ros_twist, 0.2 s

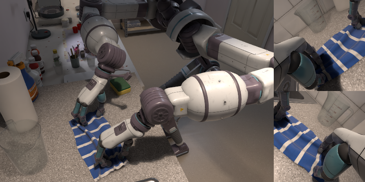R 627 449 170, 1 1 -100, 91 41 1, 45, tips 21 36 152, 29 101 155, 6 101 154. L 583 660 171, 4 1 -100, -100 -2 -4, 28, tips 22 -39 152, 30 -90 155, 6 -85 154. Camera 650 1127 832, -22 -75 -63, -96 28 1

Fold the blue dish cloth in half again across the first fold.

right_twist: {linear: {x: 0.000, y: 0.000, z: 0.000}, angular: {x: 0.00, y: 0.00, z: 0.00}}
right_gripper: {position: 0.048}
right_thumb: {thumb_x: 0.000, thumb_y: 0.000, thumb_z: 0.000}
right_index: {index_x: 0.000, index_y: 0.000, index_z: 0.000}
right_middle: {middle_x: 0.000, middle_y: 0.000, middle_z: 0.000}
left_twist: {linear: {x: 0.000, y: 0.000, z: 0.000}, angular: {x: 0.00, y: 0.00, z: 0.00}}
left_gripper: {position: 0.041}
left_thumb: {thumb_x: 0.000, thumb_y: 0.000, thumb_z: 0.000}
left_index: {index_x: 0.000, index_y: -0.011, index_z: 0.001}
left_middle: {middle_x: 0.000, middle_y: -0.019, middle_z: 0.005}
